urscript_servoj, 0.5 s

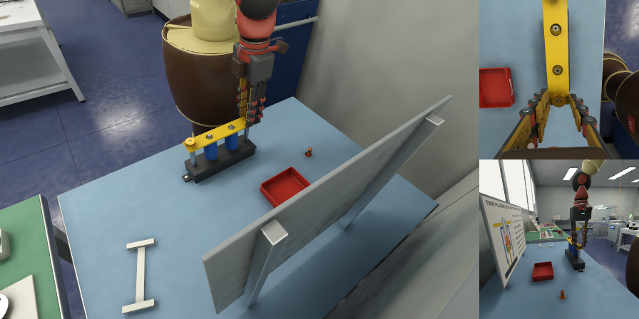R joints 26 4 32 110 0 34 71, 433 -200 968, 0 0 -100, -99 13 0, 37. Torso joints 255. Camera 785 -570 1377, -46 45 -76, 67 74 4
servoj([0.4616, 0.0705, 0.5564, 1.9199, -0.0011, 0.5939, 1.2373])
rq_move(183)
set_torso([0.255])

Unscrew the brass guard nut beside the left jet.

servoj([0.4624, 0.0706, 0.5556, 1.9196, -0.0010, 0.5961, 1.2366])
rq_move(228)
